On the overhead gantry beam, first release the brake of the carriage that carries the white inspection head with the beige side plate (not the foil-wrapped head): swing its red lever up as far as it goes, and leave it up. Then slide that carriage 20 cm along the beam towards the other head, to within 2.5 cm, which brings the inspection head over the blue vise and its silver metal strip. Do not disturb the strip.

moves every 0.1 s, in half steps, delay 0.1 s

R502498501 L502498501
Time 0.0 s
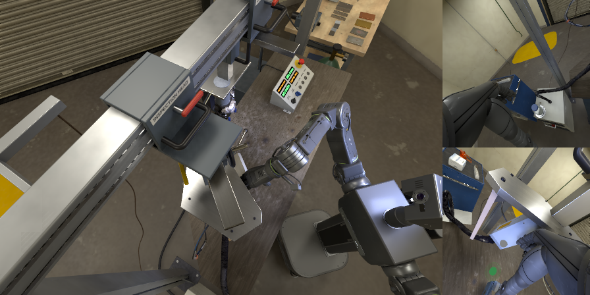C563 R523697311500600500403500477081t513490603i518589604m503589605r489590602l476588586e596675370 L562676174500600500597500523081t513510603i518411604m503410605r489410602l476412586e647671192

R509494510499500504500
R520486522497500513500
R533472541496500524500
R544454557493500535500
R546442565492500541500
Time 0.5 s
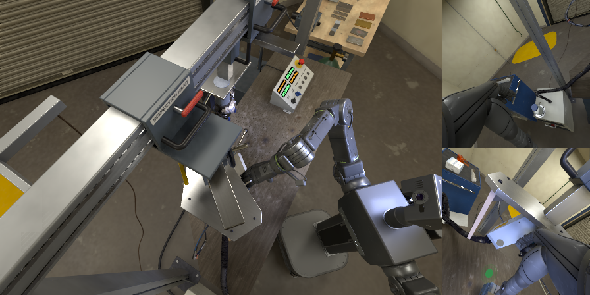C563 R528692318485599497404485477081t513490603i518589604m503589605r489590602l476588586e602676378 L562676174500600500597500523081t513510603i518411604m503410605r489410602l476412586e647671192

R540432566493500545500
R530428560494500547500
R518424553494500547500
R510422547494500547500
R503422545496502547500 L502500500
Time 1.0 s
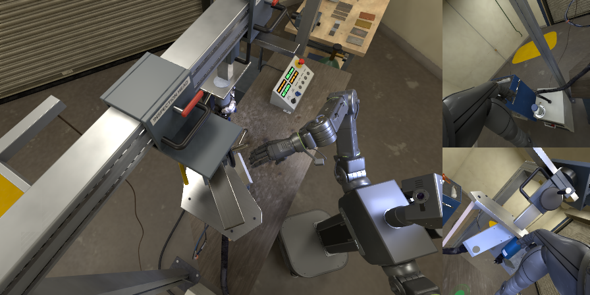C563 R531678329456589493413455479081t513490603i518589604m503590605r489590602l476588586e613683390 L562676174500600500597500523081t513510603i518411604m503410605r489410602l476412586e647671192

R498422542496502547500
R493422539494502547500
R490422534494502547500
R485422529494502547500
R481420521492504548500
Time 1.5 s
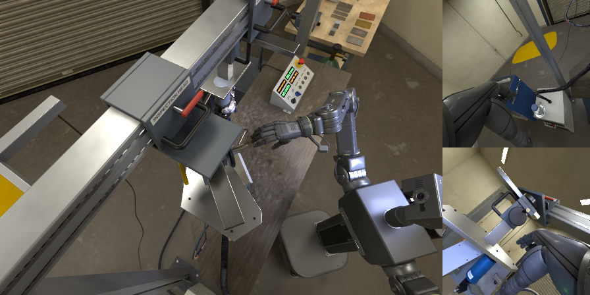C563 R528661337428569490433428482081t513490603i518589604m503590605r489590602l476588586e616688395 L562676174500600500597500523081t513510603i518411604m503410605r489410602l476412586e647671192

R477418516492504548500
R474418513492504548500
R473420509492504548500
R472422503490506548500
R471426499487506547500
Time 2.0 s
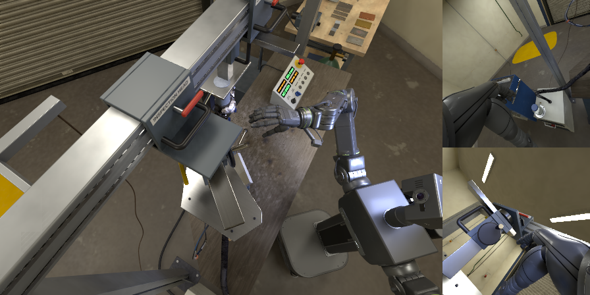C563 R522643340409540490461409489081t513490603i518589604m503590605r489590602l476588586e614687394 L562676174500600500597500523081t513510603i518411604m503410605r489410602l476412586e647671192

R473430492485506547500
R477434490483508546500
R482444486484508541500
R488456487486506535500
R495472489492504525500
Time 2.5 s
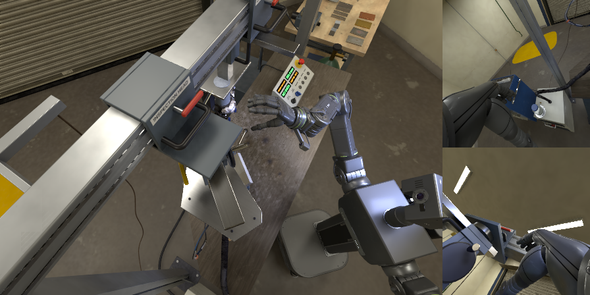C563 R517629338401510492489401500081t513490603i518589604m503590605r489590602l476588586e606686391 L562676174500600500597500523081t513510603i518411604m503410605r489410602l476412586e647671192

R500486494495502514500
hold
hold
hold
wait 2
R502498500
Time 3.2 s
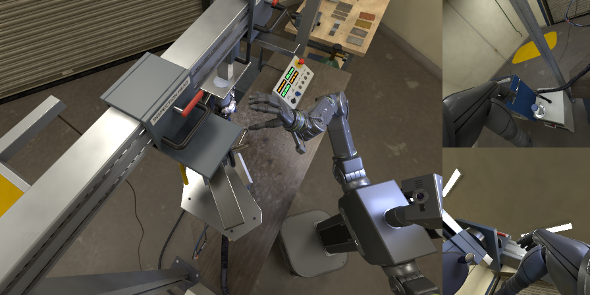C563 R516627337400504493495400503081t513490603i518589604m503590605r489590602l476588586e604686390 L562676174500600500597500523081t513510603i518411604m503410605r489410602l476412586e647671192

hold
R504498501
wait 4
R504492499e494496500 L502492501e498494500
R504482499e494486500 L502482501e498482500
R504468501e496472501 L502468501e500468500
R504454501e498458500 L504456499e500456500
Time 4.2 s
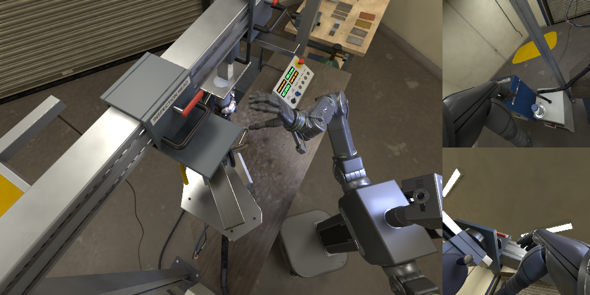C563 R516625337400505493495400503081t513490603i518589604m503590605r489590602l476588586e603684390 L562675174500600500597500523081t513510603i518411604m503410605r489410602l476412586e647669192

R504442501e500446498 L504444501e496448501
R504432501e500438494 L504432501e491444506
R504436501e500440494 L502436501e491444504
R502440501e499444496 L502442500e494446501
R502446501e498446499 L502446500e498448499
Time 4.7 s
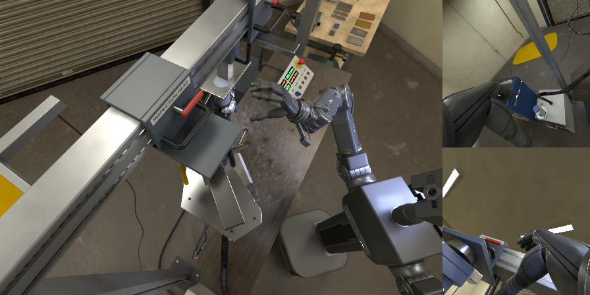C563 R517612337400504493495400503081t513490603i518589604m503590605r489590602l476588586e604672389 L562661175500600500597500523081t513510603i518411604m503410605r489410602l476412586e646658193

R502446500e498446499 L504446499e498446499
R504444499e498446499 L504444499e498446500
R504444501e500446498 L504444501e499446502
R504446501e500448500 L504446501e498448500
R504446501e500448500 L502448501e498448500
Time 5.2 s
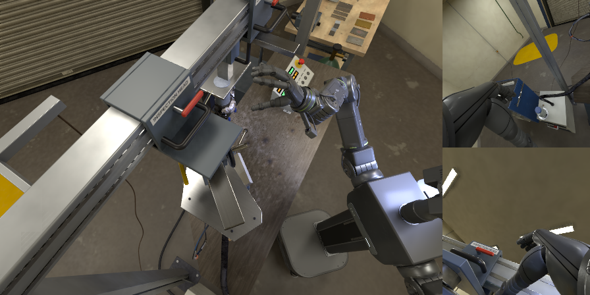C563 R516601337400505493495400503081t513490603i518589604m503590605r489590602l476588586e604661389 L562651174500600500597500523081t513510603i518411604m503410605r489410602l476412586e646646193

R502446501e498448499 L502446501e498448500
R502446501e498448500 L502446500e498448499
R502446501e500446500 L502444500e498446500
R504446501e500446500 L504446499e498446499
R504446501e500446500 L504446501e500448498
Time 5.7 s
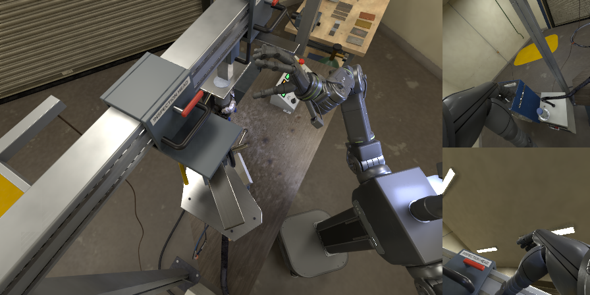C563 R516590337400505493495400503081t513490603i518589604m503590605r489590602l476588586e604649389 L562639174500600500597500523081t513510603i518411604m503410605r489410602l476412586e646635193

R504446499e498446499 L504446501e500448498
R504446499e498446500 L504448501e500448498
R504452499e499450502 L502452501e503448495
R504462501e497458505 L502464501e505454495
R504476501e497472505 L502476501e505470497
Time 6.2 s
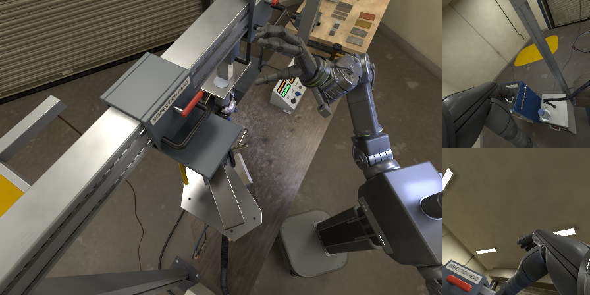C563 R516579337400505493495400503081t513490603i518589604m503590605r489590602l476588586e603639390 L562629174500600500597500523081t513510603i518411604m503410605r489410602l476412586e647624192

hold
hold
hold
hold
R485502491
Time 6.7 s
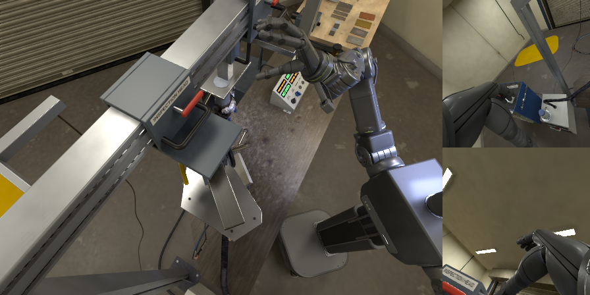C563 R516577337400505493495400503081t513490603i518589604m503590605r489590602l476588586e603637390 L562627174500600500597500523081t513510603i518411604m503410605r489410602l476412586e647622192

R466508482500502500500
R444512475 L504498499
R432516470
R425518466
R423520466
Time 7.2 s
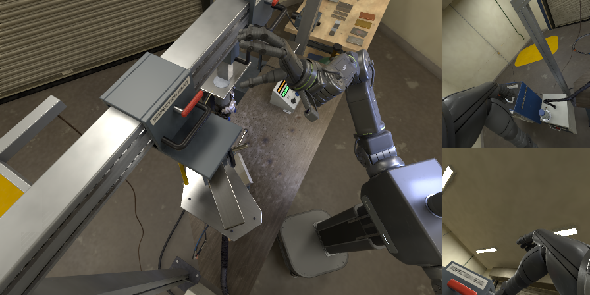C563 R505580332400505494495400503081t513490603i518589604m503590605r489590602l476588586e596635384 L562627174500600500597500523081t513510603i518411604m503410605r489410602l476412586e647622192

R420520471
R420522477
R424522486
R434522494
R450518498
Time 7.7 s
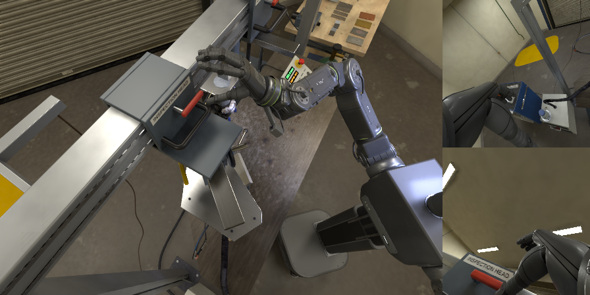C563 R486585328400505494495400502081t513490603i518589604m503590605r489590602l476588586e586635375 L562627174500600500597500523081t513510603i518411604m503410605r489410602l476412586e647622192

R465510501
R484496500
R496480501
R504468499501500504500
R506458499501500506500
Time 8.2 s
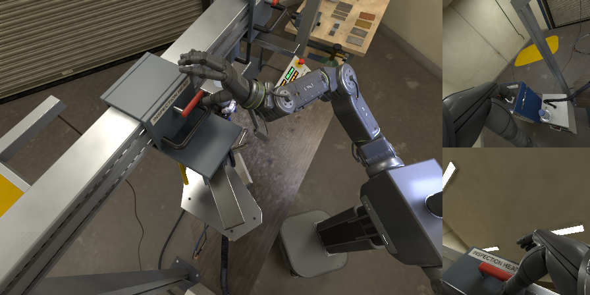C563 R483583327400504494496400502081t513487602i518589604m503590605r489590602l476588586e583635372 L562627174500600500597500523081t513510603i518411604m503410605r489410602l476412586e648622192

R507456496504500507500
R506460492504500509500t500503501
R505464488507500511500t500504501
R505468486508500514500
R502472485508500514500t501505502
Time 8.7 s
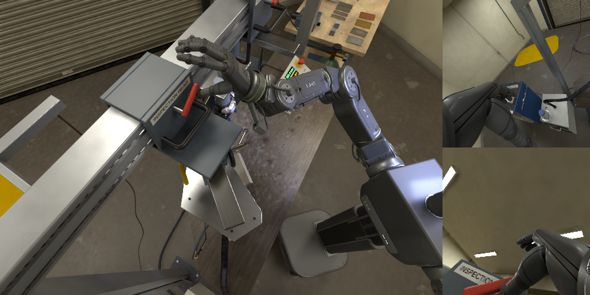C563 R483576325400497494503400498081t511486602i518589604m503590605r489590602l476588586e582634368 L562627174500600500597500523081t513510603i518411604m503410605r489410602l476412586e647622192

R501476481508500516500t501506502
R501482479508500516500t502507503
R500486477508500516500t502508503
R496492476507500513500t503508503
R494494477504500509500
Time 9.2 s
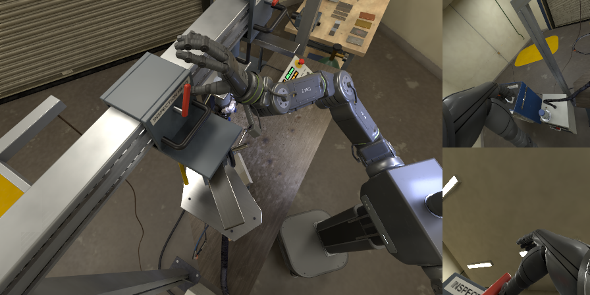C563 R482572322401488494513401492081t511489603i518589604m503590605r489590602l476588586e578635364 L562627175500600500597500523081t513510603i518411604m503410605r489410602l476412586e647622192

R495496479t504507502
R496496485e483510484
R499498490t506504502e487510489
Re490508492
Rt508503502
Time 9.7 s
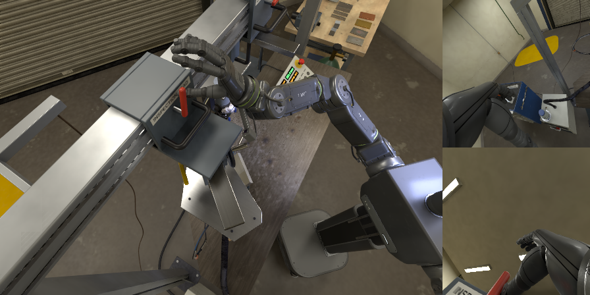C563 R481572320401486494515402491081t509491603i518589604m503590605r489590602l476588586e576637362 L562627175500600500597500523081t513510603i518411604m503410605r489410602l476412586e647622192

Rt509503501
hold
Rt510503502
R511500495t505507502i500495501m500495500r500495500l500497502
R527504501t503506502
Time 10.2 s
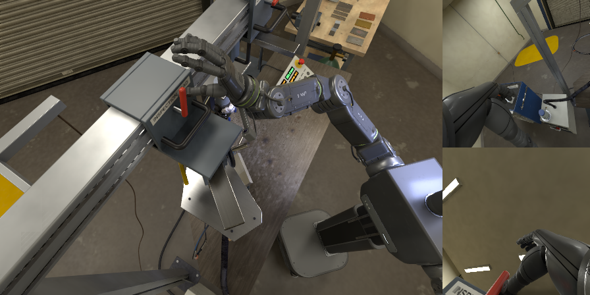C563 R481572321401486494515402491081t510491604i518588605m503589605r489589602l476587586e576637362 L562627175500600500597500523081t513510603i518411604m503410605r489410602l476412586e647622192

R548510502495500495500t503510501i500491501m500490500r500490500l500493504
R571520502491502488500t503513500i500488500m500488500r500488500l501491504
R580534498486504479500i500488500m500488500r500488500l501490504
R576548491482508472500t500510500i500489500m500488500r500488500l500490502
R558562485481512466500t500507500i500489500m500488500r500488500l500489501
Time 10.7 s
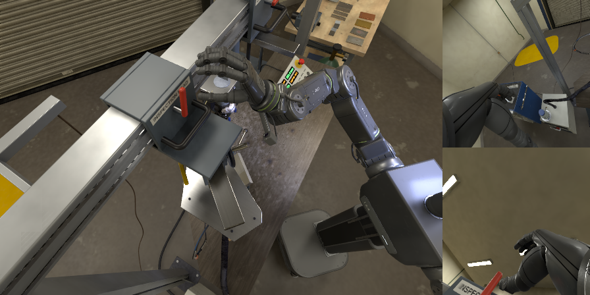C563 R495579320400497497503400499050t513508604i518570606m503571605r490571602l477573592e584635372 L563627174500600500597500523081t513510603i518411604m503410605r489410602l476412586e648622192

R536572480480518464500t500508500i500496500m500493500r500495500l500495500
R515576480482520461500i500495500m500495500r500495500l500495500
R500574484482520461500t500504500i500497500m500497500r500497500l500496500
R489566488482520461500t500499500i500499500m500499500
R483552496484518461500t500507499i500496499m500497499
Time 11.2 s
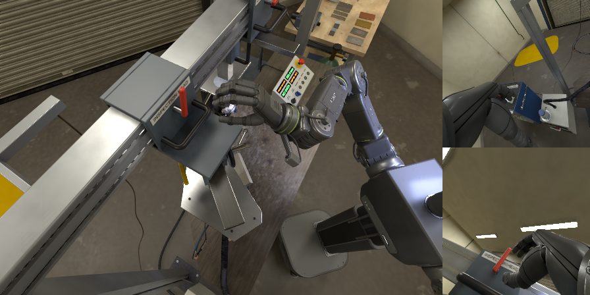C563 R496594317403521508480403513037t513514604i518564606m503563605r490564602l477565592e587631369 L562627174500600500597500523081t513510603i518411604m503410605r489410602l476412586e647622192

R474540503487516466500t500501500i500499500m500499500
R465528509t500505500i500496500m500498500
R460522512t501510498i500493499m500497499r500498500l500498500
R460518512t500501500i500499500m500499500e473516492
R466516513t500509498i500495499m500497499r500493500l500493500e474520496
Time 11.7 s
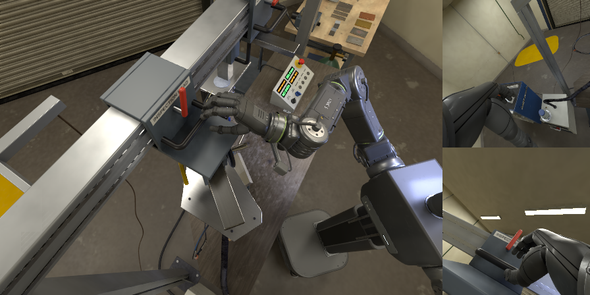C563 R488601318408536513467408520025t513522604i518558605m503560605r490561602l477563592e583631364 L562627174500600500597500523081t513510603i518411604m503410605r489410602l476412586e647622192

R474514513t499498501i500500501m500499501r500498500l500498500e479518499
R483510513498500500500t500501501i500496501m500496501r500495500l500495500
R492504510t500500502i500497501r500494500l500495500
R498502507t500503501i500494500m500495500
R499500504t500504500i500493500m500494500r500494500l500495500
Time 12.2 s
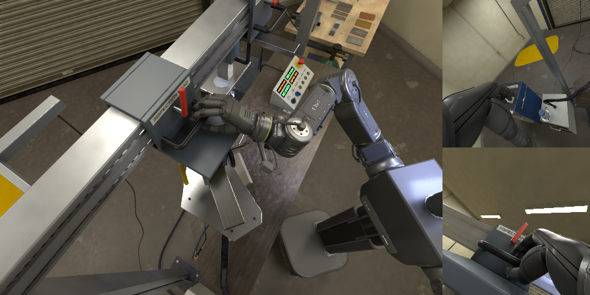C563 R485603320408536513467408521017t513524605i518553606m503555605r490553602l477555592e581633364 L562627174500600500597500523081t513510603i518411604m503410605r489410602l476412586e647622192

Rt500506500i500493500m500494500r500494500l500495500
Rt500506500i500493500m500495500r500494500l500499500
Rt500505500i500493500m500494500r500494500l500501500
Rt500501499i500494499m500494499r500494500
Rt500500499i500497499m500494500
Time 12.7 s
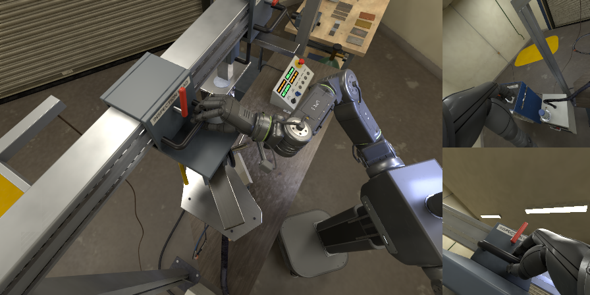C563 R484603320408536513467408521005t513528605i518546607m503546605r489544603l477555592e581633364 L562627174500600500597500523081t513510603i518411604m503410605r489410602l476412586e647622192

Rm500495500
R505500503t501515496i499490497m500498499r500496499l500499500
R508500508t503527489i498483493m500496496l500498500
R512500513t505534482i498477489m501494495r500497500l500497499
R520498528t504532482i497476488l500496499
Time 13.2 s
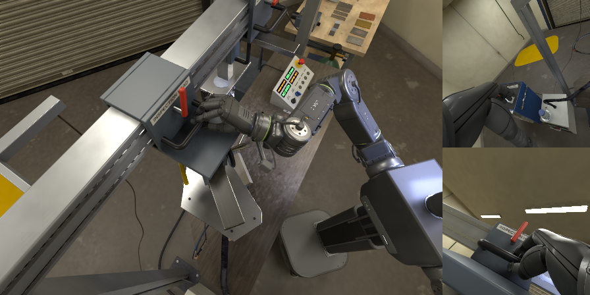C563 R484604320408536513467408520000t514533604i519545606m504540602r489541603l477556592e581633365 L562627174500600500597500523081t513510603i518411604m503410605r489410602l476412586e647622192

R529498542r501495498
R543496563t503530483m500498499r501493496
R556496581
R566496595
R570496604
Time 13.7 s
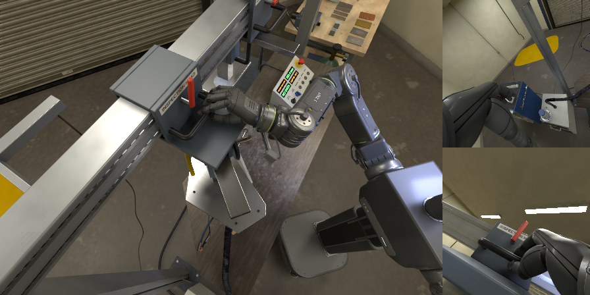C563 R490604329408536513467408519000t513533604i518545606m504540602r489539602l477555592e587636376 L561627173500600500597500523081t513510603i518411604m503410605r489410602l476412586e648622192

R571496606
R568496604
R564496595
R560496588r502496498l501496499
R553496577
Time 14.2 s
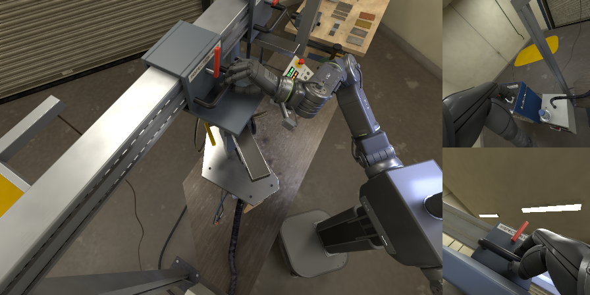C563 R501604348408536513467408519000t513533604i518545606m504540602r489539601l477555592e596644391 L562627174500600500597500523081t513510603i518411604m503410605r489410602l476412586e648622192

R549496570
R545496561r500497499l500497500
R541496555
R538496552
R536496551
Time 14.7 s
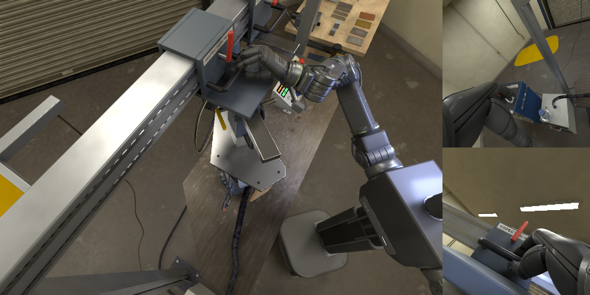C563 R507604358408536513466408519000t514533604i518545606m504540602r490539602l477556592e600650398 L561627173500600500597500523081t513510603i518411604m503410605r489410602l476412586e648622192

R535496549
R533496549
R533496549
R533496547
R530496546
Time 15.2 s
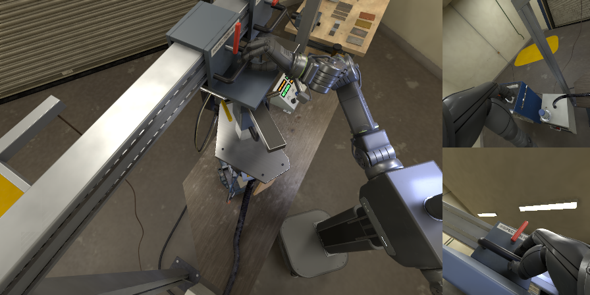C563 R511604364408536513466408519000t514533604i518545606m504540602r490539602l477555592e603655402 L561627173500600500597500523081t513510603i518411604m503410605r489410602l476412586e648622192

R529496542t502530484m499499500r501496498l500496499
R526496539
R523496533
R519496526
R513496517m501498498l499497500
